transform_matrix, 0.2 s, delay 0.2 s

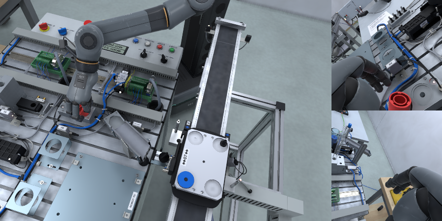R 606 3 1234, 0 0 -100, 100 0 0, 96, tips 17 -13 122, 29 106 124, 6 107 125, -18 107 121. L 702 425 860, 0 0 -100, -69 -72 0, 54, tips 17 -12 123, 27 -83 125, 6 -83 124, -13 -40 66. Camera 710 878 1514, -31 -42 -85, -87 49 8
right matrix: -0.002 1.000 -0.001 0.606 1.000 0.002 0.000 0.003 0.000 -0.001 -1.000 1.234; gripper: 0.096; thumb: 0.017 -0.013 0.122; index: 0.029 0.106 0.124; middle: 0.006 0.107 0.125; ring: -0.018 0.107 0.121
left matrix: 0.720 -0.694 -0.003 0.702 -0.694 -0.720 -0.004 0.425 0.001 0.004 -1.000 0.860; gripper: 0.054; thumb: 0.017 -0.012 0.123; index: 0.027 -0.083 0.125; middle: 0.006 -0.083 0.124; ring: -0.013 -0.040 0.066

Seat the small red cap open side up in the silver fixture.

left matrix: 0.720 -0.694 -0.002 0.699 -0.694 -0.720 -0.004 0.441 0.001 0.004 -1.000 0.857; gripper: 0.042; thumb: 0.017 -0.017 0.123; index: 0.027 -0.075 0.125; middle: 0.006 -0.075 0.125; ring: -0.013 -0.040 0.067
